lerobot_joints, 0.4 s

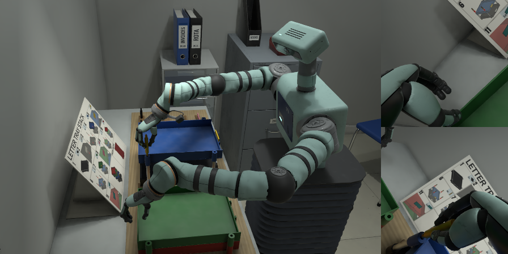R joints 101 9 -52 48 77 -88 63, 642 117 221, 3 -1 -100, 94 34 3, 6, tips 13 29 104, 18 47 105, 3 46 105. L joints 80 70 -69 75 91 -62 50, 662 371 131, 0 0 -100, -100 -6 0, 28, tips 13 -19 104, 18 -60 105, 4 -59 105. Torso joints 215. Base. Camera 564 1072 888, -7 -85 -53, -100 6 3
{"right_j1.pos": 101.3, "right_j2.pos": 8.7, "right_j3.pos": -52.4, "right_j4.pos": 47.9, "right_j5.pos": 76.8, "right_j6.pos": -88.0, "right_j7.pos": 63.4, "right_grip.pos": 7, "right_thumb_x.pos": 13.1, "right_thumb_y.pos": 28.7, "right_thumb_z.pos": 103.9, "right_index_x.pos": 18.3, "right_index_y.pos": 47.4, "right_index_z.pos": 104.8, "right_middle_x.pos": 3.2, "right_middle_y.pos": 46.3, "right_middle_z.pos": 104.8, "left_j1.pos": 79.8, "left_j2.pos": 70.2, "left_j3.pos": -69.1, "left_j4.pos": 75.1, "left_j5.pos": 91.1, "left_j6.pos": -62.1, "left_j7.pos": 49.7, "left_grip.pos": 35, "left_thumb_x.pos": 12.9, "left_thumb_y.pos": -19.1, "left_thumb_z.pos": 104.3, "left_index_x.pos": 17.9, "left_index_y.pos": -59.8, "left_index_z.pos": 105.4, "left_middle_x.pos": 3.7, "left_middle_y.pos": -59.4, "left_middle_z.pos": 104.9, "t1.pos": 215.2, "forward.pos": 0.0, "left.pos": 0.0, "turn_left.pos": 0.0}

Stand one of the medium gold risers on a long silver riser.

{"right_j1.pos": 100.7, "right_j2.pos": 8.8, "right_j3.pos": -52.6, "right_j4.pos": 48.2, "right_j5.pos": 76.3, "right_j6.pos": -87.6, "right_j7.pos": 63.4, "right_grip.pos": 0, "right_thumb_x.pos": 13.9, "right_thumb_y.pos": 34.4, "right_thumb_z.pos": 102.8, "right_index_x.pos": 17.8, "right_index_y.pos": 42.8, "right_index_z.pos": 103.1, "right_middle_x.pos": 3.6, "right_middle_y.pos": 43.6, "right_middle_z.pos": 103.5, "left_j1.pos": 79.8, "left_j2.pos": 70.2, "left_j3.pos": -69.1, "left_j4.pos": 75.1, "left_j5.pos": 91.1, "left_j6.pos": -62.1, "left_j7.pos": 49.7, "left_grip.pos": 35, "left_thumb_x.pos": 13.1, "left_thumb_y.pos": -19.1, "left_thumb_z.pos": 104.3, "left_index_x.pos": 17.7, "left_index_y.pos": -60.2, "left_index_z.pos": 104.6, "left_middle_x.pos": 3.7, "left_middle_y.pos": -59.5, "left_middle_z.pos": 104.9, "t1.pos": 215.2, "forward.pos": 0.0, "left.pos": 0.2, "turn_left.pos": 0.0}
